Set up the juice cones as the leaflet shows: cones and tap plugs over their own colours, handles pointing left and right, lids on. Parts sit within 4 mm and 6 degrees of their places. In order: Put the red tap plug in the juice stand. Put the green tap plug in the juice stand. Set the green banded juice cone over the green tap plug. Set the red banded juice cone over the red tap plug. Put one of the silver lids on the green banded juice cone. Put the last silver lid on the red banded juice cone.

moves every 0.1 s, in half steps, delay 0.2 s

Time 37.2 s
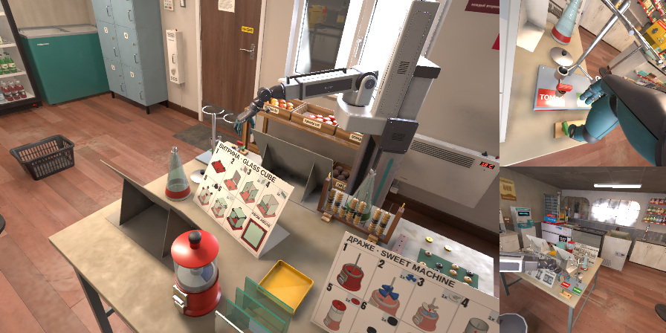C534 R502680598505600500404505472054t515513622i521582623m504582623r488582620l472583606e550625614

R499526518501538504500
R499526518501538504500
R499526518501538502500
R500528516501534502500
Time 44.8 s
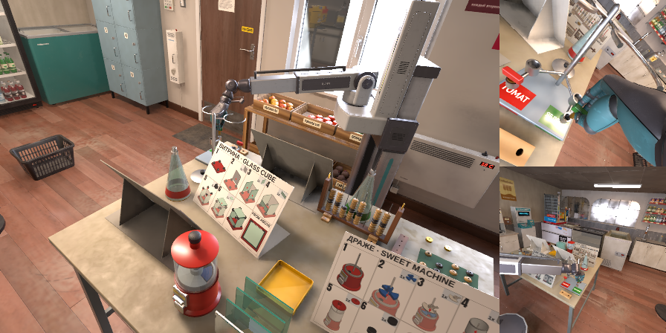C534 R467677603500600499441499419007t515538621i521560622m505558624r487554619l473556607e505624629

R504510501497490505500
R503510503497492503500
R501510502498494501500
R501510502
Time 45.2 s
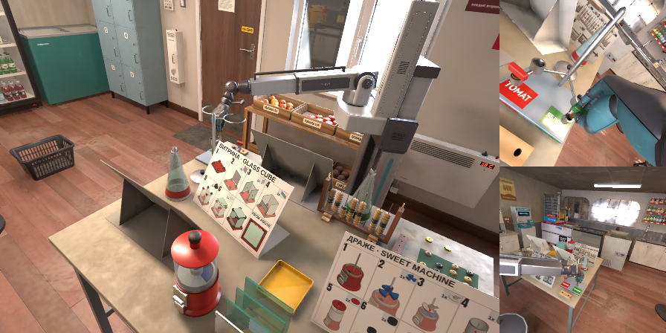C534 R468679603497600497448496415007t515538621i521560622m505558624r487554619l473556607e506626631

R499512502
R499512504
R499512502
R499512502
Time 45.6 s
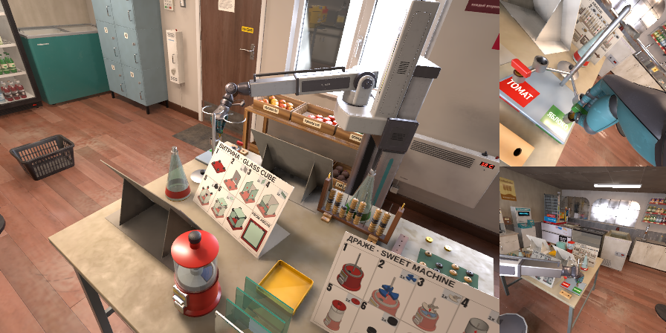C534 R468681603497600497449495414007t515538621i521560622m505558624r487554619l473556607e505629631

R499512502
R499510502
R499510502
R499510502
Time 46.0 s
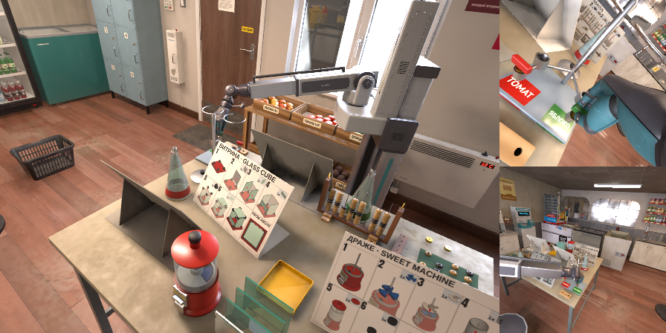C534 R468684603497600497449495414007t515538621i521560622m505558624r487554619l473556607e505631631

R499510502
R499510502
R499508502
hold
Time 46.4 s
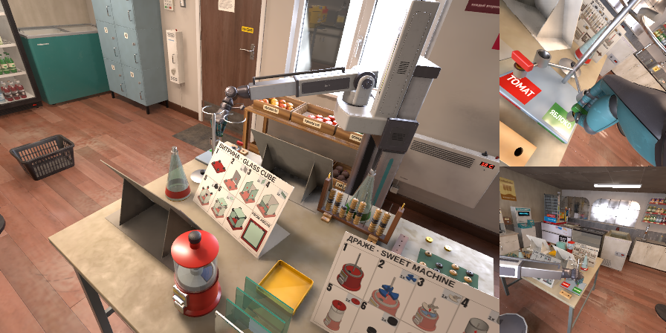C534 R468686603497600497449495414006t515538621i521560622m505558624r487554619l473556607e505633631

hold
R501504502t501511496i499493498m500493497
Rt500501500i500499500m500499500
R499502502t500499500i500501500m500501500r500501500l500501500
hold
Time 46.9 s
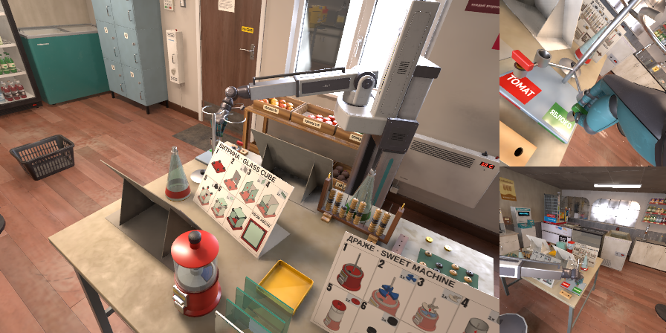C534 R468686603497600497449495414008t515537621i521561622m504559624r488554619l473556607e505633631

R499500502t500499500i500501500m500501500r500502500l500502500
R501494502i500502500r500502500l500502500
R508474508t500496500i500505500m500505500r500505500l501503500
R519452513498496499500t500491500i500509500m500509499r500510500l500508500
R548440521496488501500t500488500i500512500m500511499r500514500l500515500
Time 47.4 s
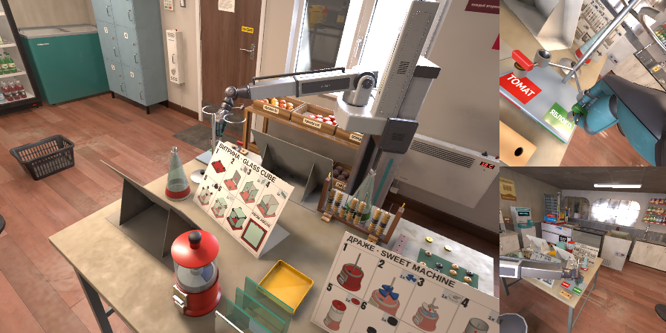C534 R468685603497600497449495414012t515535622i521563623m504561624r487556619l473558608e506631632

R580438526493480504500t500487500i500514500m500512498r500516500
R598438520490476508500t500488500i500513500m500511499l500513499
R601438510487472511500t500488500i500512500m500511500r500512500l500511498
R599438493486470513500t500488500i500511499m500510500r500513500l500511498
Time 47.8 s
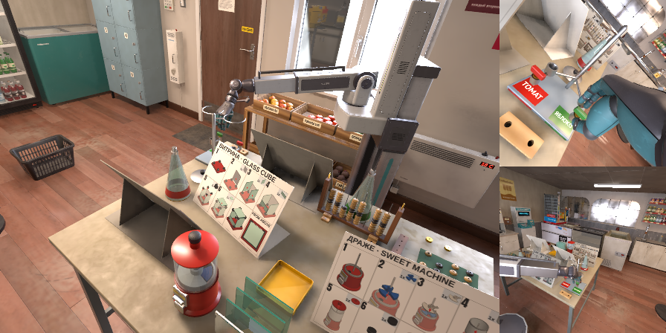C534 R480673607495600493457491410039t515522622i521578623m504574623r487573620l473573608e518621638

R596438482486470515500t500488500i500511499m500511500r500514500l500512497
R591440468485470519500t500488500i500510498m500511500r500513500l500511496
R584440456484470523500t500488500i500510498m500511500r500510500l499511496
R572442439483472524500t500489500i500510497m500511500r500511500l499510496
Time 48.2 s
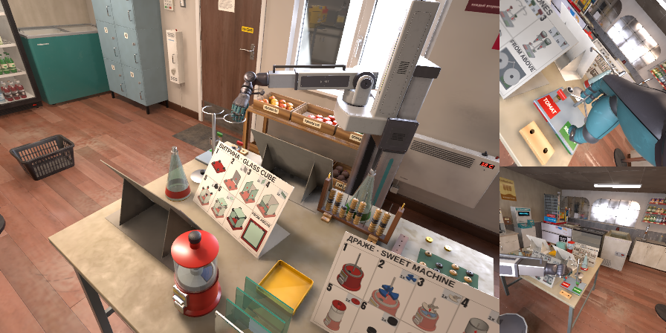C534 R501660605486597481479479405067t515508622i521592622m504588623r487588620l473587605e537614640

R561444425483476524500t500489500i500507498m500511500l500508496
R547450411485480525500t500491500m500509500r500506500l500506497
R535454402486486523500l500504498
R523460397486490521500
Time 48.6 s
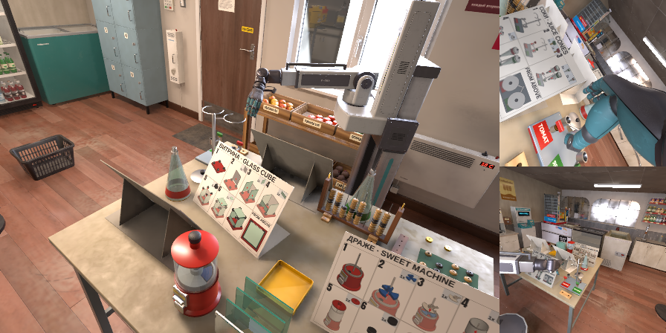C534 R515647591473591467501467406093t515494622i521603619m504602623r487600620l472599600e550609632

R519464391489494520500r500502500
R513468390489496518500
R511468389487498517500r500502500
R511470389488500515500r500502500
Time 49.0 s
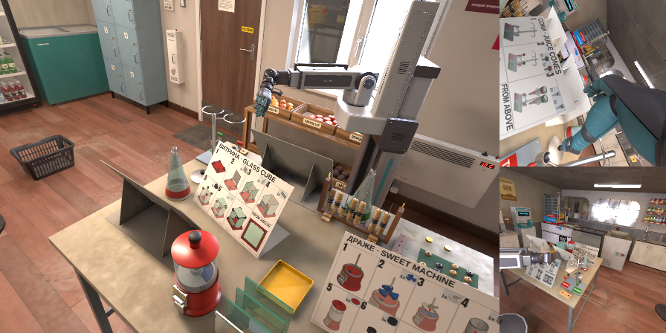C534 R520639568463583459513461409093t515490622i521603619m504605623r487603620l472602598e556606616

R513472390488502513500
R517474391489504511500
R522474388489504511500
R526476389489504510500
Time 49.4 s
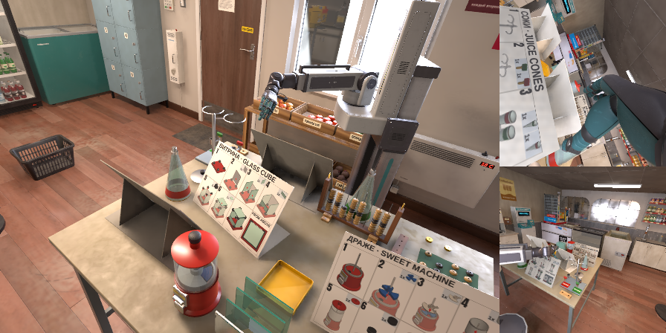C534 R522633544454576453517456412093t515490622i521603619m504605623r487606620l472602598e561605599

R531478390489502510500
R537480392490502508500
R543482393490504508500
R551482396490504508500
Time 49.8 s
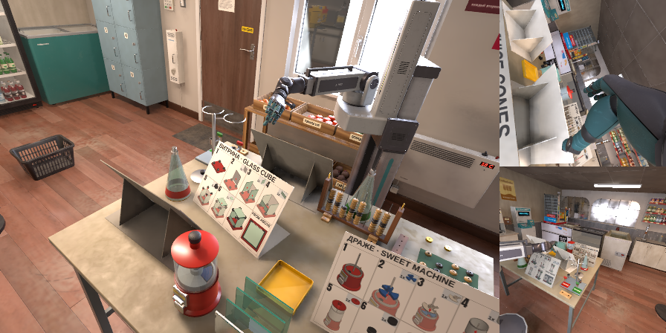C534 R528628521448569450518451414093t515490622i521603619m504605623r487606620l472602598e568605581

R557484401492502508500
R566486406492502508500
R571488411492500508500
R579492420493500511500
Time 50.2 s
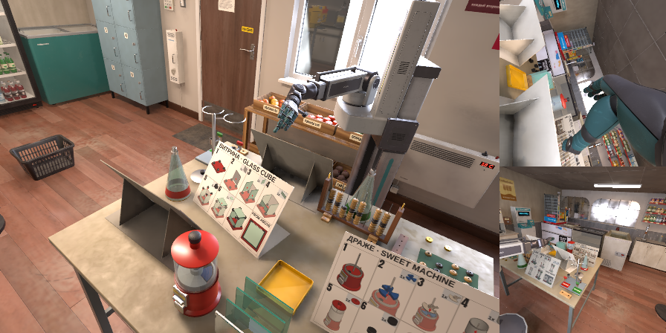C534 R539624499443564448518448417093t515490622i521603619m504605623r487606620l472602598e580605565

R587494422495500511500
R596498428497498512500
R598500435499496512500
R600506444499498512500
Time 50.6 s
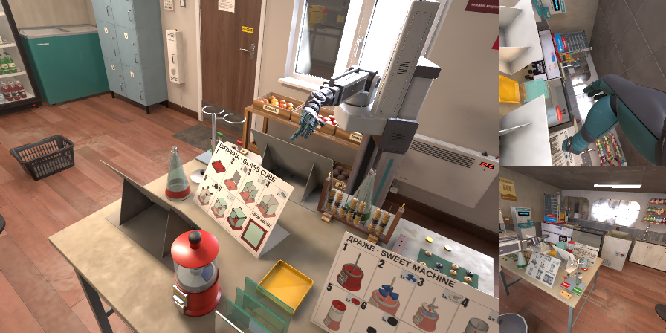C534 R557623482439557446521446419093t515490622i521603619m504605623r487606620l472602598e595606552

R598508450499498512500
R573508466499498510500
R544504481500498506500
R530502489
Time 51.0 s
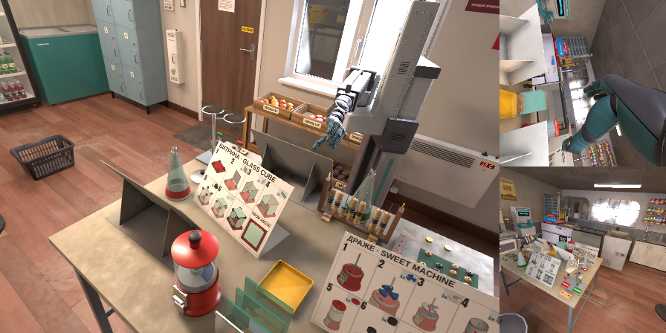C534 R577624470434551445527448419093t515490622i521603619m504605623r487606620l472602598e611609544

R529502491499498502500
R529502491499498504500
R530502489498498506500
R534504488498500506500
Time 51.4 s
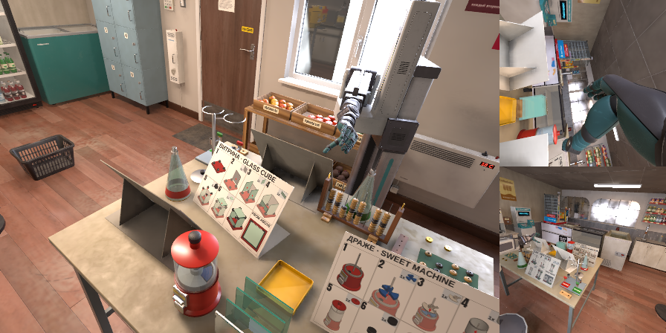C534 R584625467433549444529449419093t515490622i521603619m504605623r487606620l472602598e617610542

R561512481500500508500
R592518475501500511500
R608522475501502513500
R603524480500502515500
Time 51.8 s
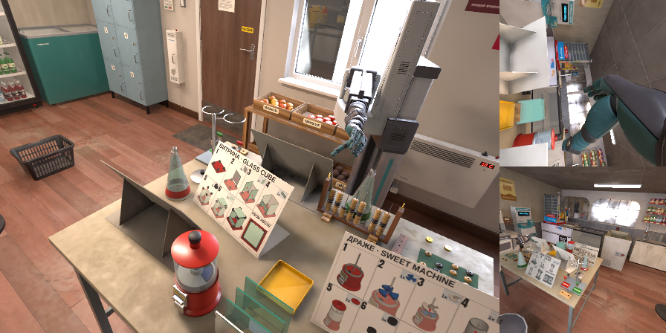C534 R595627463431545444533450420093t515490622i521603619m504605623r487606620l472602598e628614538

R565514490
hold
hold
hold
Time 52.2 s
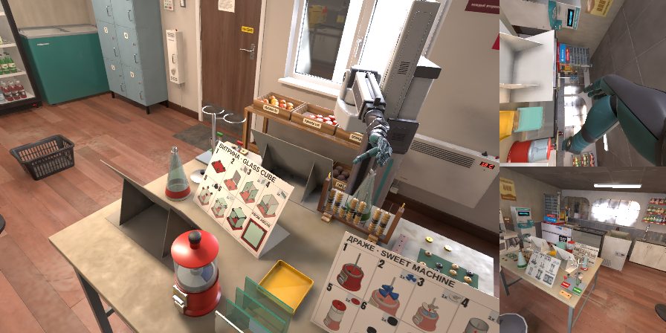C534 R613631460427540445535453419093t515490622i521603619m504605623r487606620l472602598e640617536

R498498501500500500500
hold
R525506500499500504500
R569518498499502510500
